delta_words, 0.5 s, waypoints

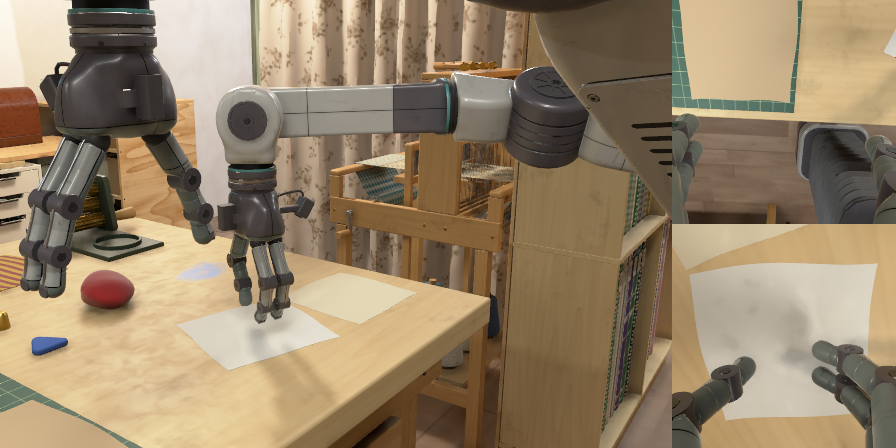R -101 320 817, 1 100 -1, 57 -1 -82, 44, tips 0 -31 146, 12 30 147, -12 30 147. L -159 153 503, 0 100 0, 59 0 81, 126, tips 0 75 145, 12 -74 147, -12 -74 147. Camera 1238, 0 26 97, 100 0 0

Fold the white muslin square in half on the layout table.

R down 13 close 1t500500500i500501500m500501500 L right 0 tipaway 0
